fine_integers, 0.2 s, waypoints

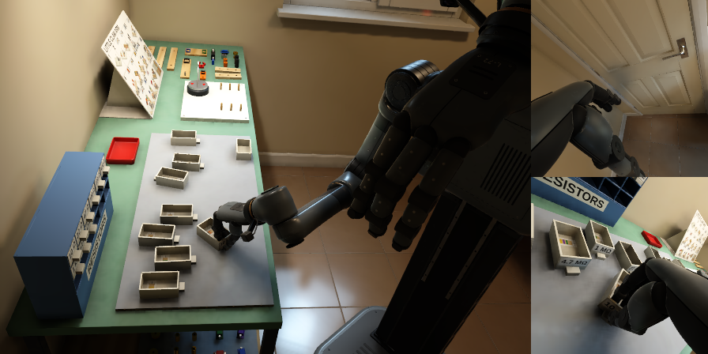R 451 -389 38, 2 -9 -100, 21 -97 10, 8, tips 17 34 124, 24 58 125, 6 58 125, -13 40 67. L 603 60 581, 0 0 -100, -100 0 0, 96, tips 17 13 122, 29 -106 123, 6 -107 125, -18 -107 121. Camera 923 182 812, -57 -55 -61, -75 65 11
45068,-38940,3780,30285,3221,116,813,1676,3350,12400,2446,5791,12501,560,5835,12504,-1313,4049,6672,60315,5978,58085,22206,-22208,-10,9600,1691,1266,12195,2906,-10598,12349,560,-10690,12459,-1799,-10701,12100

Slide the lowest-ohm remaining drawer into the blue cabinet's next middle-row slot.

45105,-38973,3750,30291,3227,137,0,1677,3950,12400,2347,5191,12499,560,5237,12501,-1320,4061,6653,60303,5969,58088,22208,-22208,-11,9600,1691,1266,12195,2906,-10598,12349,560,-10690,12459,-1799,-10701,12100
